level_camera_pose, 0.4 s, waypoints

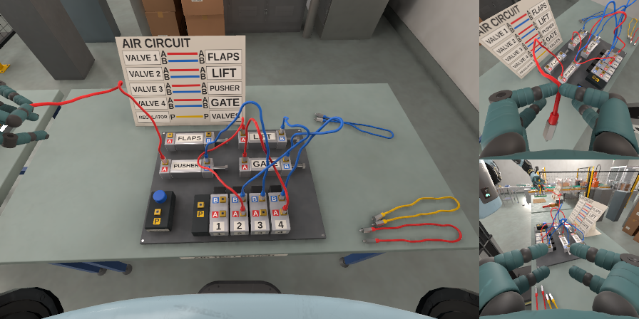R 460 294 247, -94 26 23, 23 0 97, 25, tips 19 -21 109, 19 21 109, -19 21 109, -19 -21 109. L -362 294 280, 53 70 47, 66 1 -75, 0, tips 19 7 109, 19 -9 111, -19 -28 131, -19 29 131. Base. Head 0 57. Camera 1478, 0 84 54, 100 0 0
R615574312406526523523500597025t500500500i500500500m500500500r500500500 L409574320553570547566501425000t500500500i500500500m500500500r500500500 B500500500 E500500

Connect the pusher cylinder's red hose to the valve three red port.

R615574312406526523523500597026i500501500m500501500r500499500 L400584328537551578573536442000t500496497i500508494 B501501500 E499500
